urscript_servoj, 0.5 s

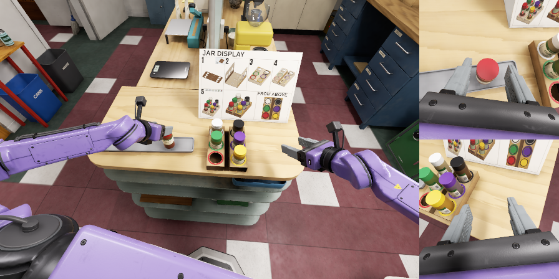R joints 65 72 100 124 48 36 14, 531 -157 153, 61 53 -59, 65 -76 0, 60. L joints 48 88 115 134 21 59 46, 495 307 136, 71 -4 -71, -5 -100 0, 57. Torso joints 834. Base. Camera 121 20 661, 57 16 -81, 27 -96 0
servoj([1.1329, 1.2525, 1.7464, 2.1658, 0.8405, 0.6240, 0.2410]) # right
rq_move(91) # right
servoj([0.8443, 1.5398, 2.0002, 2.3470, 0.3751, 1.0338, 0.8108]) # left
rq_move(101) # left
set_torso([0.834])
set_base([0.000, 0.000, 0.0000])

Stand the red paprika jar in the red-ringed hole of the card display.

servoj([0.8033, 1.4516, 1.9343, 2.2510, 0.2599, 0.9834, 0.8754]) # left
set_base([0.000, 0.000, -0.0002])
